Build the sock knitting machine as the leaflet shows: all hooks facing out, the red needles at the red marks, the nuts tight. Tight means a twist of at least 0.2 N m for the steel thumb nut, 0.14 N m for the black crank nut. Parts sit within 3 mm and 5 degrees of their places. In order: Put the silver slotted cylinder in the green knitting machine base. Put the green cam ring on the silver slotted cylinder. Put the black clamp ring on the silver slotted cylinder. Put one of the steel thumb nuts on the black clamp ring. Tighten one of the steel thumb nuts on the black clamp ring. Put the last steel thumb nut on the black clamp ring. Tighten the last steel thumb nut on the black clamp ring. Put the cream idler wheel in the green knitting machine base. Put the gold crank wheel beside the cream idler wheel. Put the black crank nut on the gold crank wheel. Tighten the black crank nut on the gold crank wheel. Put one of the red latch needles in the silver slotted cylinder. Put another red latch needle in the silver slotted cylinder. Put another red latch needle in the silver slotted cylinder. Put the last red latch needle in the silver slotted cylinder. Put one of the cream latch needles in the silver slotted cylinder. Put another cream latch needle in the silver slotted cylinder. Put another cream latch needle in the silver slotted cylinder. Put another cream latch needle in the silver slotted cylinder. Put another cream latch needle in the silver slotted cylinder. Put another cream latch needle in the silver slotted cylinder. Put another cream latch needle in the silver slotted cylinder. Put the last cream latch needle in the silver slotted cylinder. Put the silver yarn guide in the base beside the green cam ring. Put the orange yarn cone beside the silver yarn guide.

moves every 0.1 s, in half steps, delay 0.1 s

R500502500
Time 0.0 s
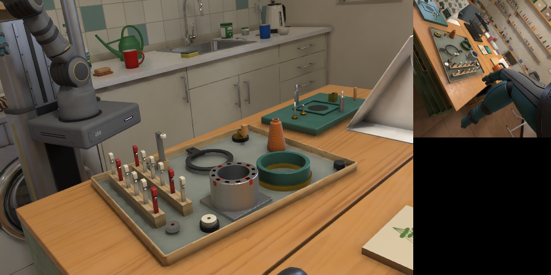C521 R380518455500600500588500452081t513490603i518589604m503589605e365493539

B502502499
B507507495
B515515489
B523522483
B530529478
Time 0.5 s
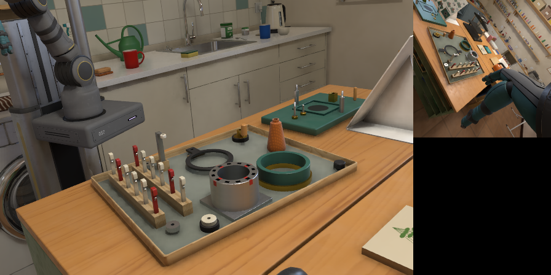C521 R382518456501600500587499450081t513490603i518589604m503589605e368493540

R504502500 B537534474
B542539470
B546543467
B549546465
B552548464
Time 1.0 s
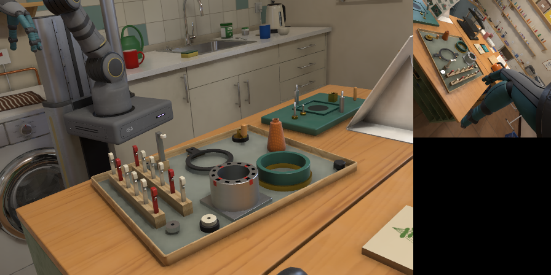C521 R398518461501600500581499442081t513490603i518589604m503589605e391493546

B553548463
B552548463
B549546465
B546543467
B542539470
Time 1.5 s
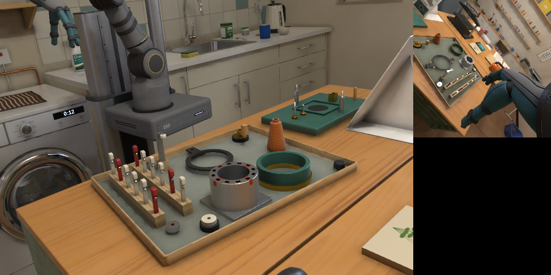C521 R419518465500600500573500432081t513490603i518589604m503589605e422493550

B536534474
B530528479
B523522483
B515515489
B507507495
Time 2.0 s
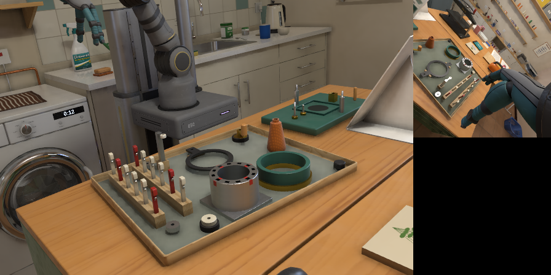C521 R431518466500600500567500426081t513490603i518589604m503589605e443493551

hold
hold
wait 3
Ri500501500
Rt500495498i500506497m500503498
Rt500488494i500513493m500510495
